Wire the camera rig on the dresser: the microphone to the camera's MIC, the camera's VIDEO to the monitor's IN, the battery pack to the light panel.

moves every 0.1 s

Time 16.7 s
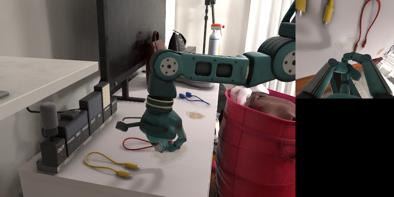C519 R513589403522587544549451572011t500528604i504502646m492504649e576527397

R491516488497518493500t500501502
R490516487498509496500t500501502
R491514488
R495511493t500499498
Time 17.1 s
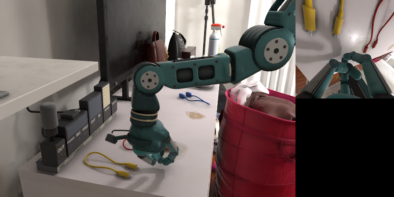C519 R509595398532586539555449567012t500529606i504502646m492504649e564520395

R499507498
hold
hold
R500501500
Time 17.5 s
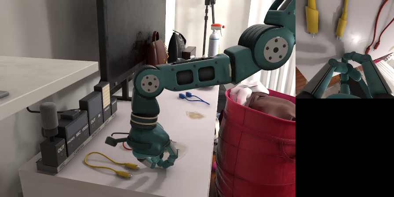C519 R509596398532587539555450567011t500528603i504502646m492504649e564520395

hold
Rt500501501
Rt500501502i507504505m491505503
Rt500501502i512507506
Rm492505503
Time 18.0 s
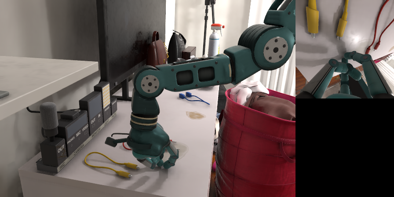C519 R509596398531587539555450567019t500529605i509505650m487507651e564520395

Rt500499498i508505502
Ri504502501
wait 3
Rt500500501
Rt500501501
Rt500501502
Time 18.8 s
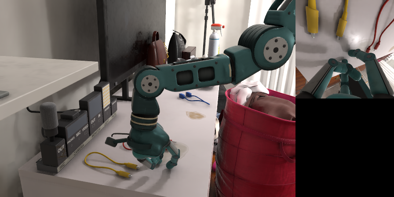C519 R509596398532587539555450567028t500529605i517510652m483510653e564520395

Rt500501502
Rt500500502
R500498500
R500493500t500500501
R500488501500499501500
R501486503501493504500
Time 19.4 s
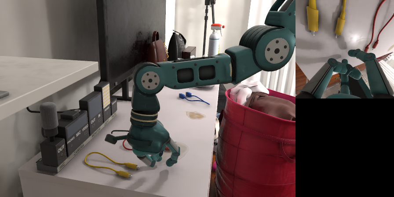C519 R509594398531587539555450568029t500529607i517510652m483510653e565521395

R504486505502484508500
R507489507505473508500
R508491510507465507500
R507493512509461504500
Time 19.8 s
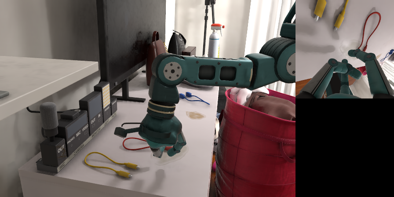C519 R510589401505586550533451581029t500530607i517510652m483510653e579528396

R507495513509461502500
R507496514509461500500
R508496515509461499500
R508497515509460497500
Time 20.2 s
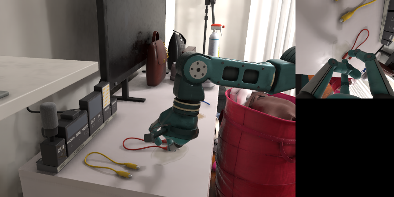C519 R513586407473579554487441580029t500529607i517510652m483510653e592533398

R508498516508461496500
R507499517507463495500
R507500517505464494500
R506501517504465493500
